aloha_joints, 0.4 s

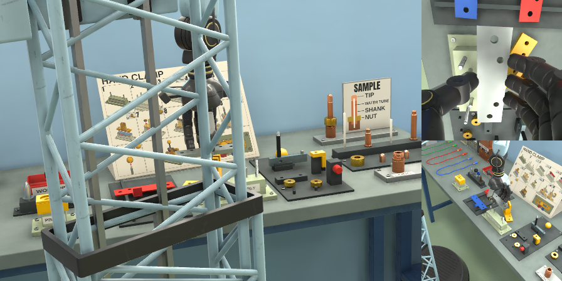R joints 61 63 4 123 13 -9 -49, 323 -393 123, 5 -2 -100, 91 -40 5, 34, tips 0 -30 175, 30 28 178, 0 28 178, -30 28 178. Torso joints 899. Camera -952 478 585, 79 -55 -28, -59 -81 -7
[1.073, 1.100, 0.075, 2.147, 0.232, -0.153, -0.856, 0.22, 0.000, -0.030, 0.175, 0.030, 0.028, 0.178, 0.000, 0.028, 0.178, -0.030, 0.028, 0.178, 0.899]

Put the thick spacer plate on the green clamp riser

[1.207, 1.110, 0.068, 2.153, 0.141, -0.161, -0.914, 0.13, 0.000, -0.008, 0.168, 0.030, 0.016, 0.175, 0.000, 0.016, 0.175, -0.030, 0.014, 0.173, 0.898]
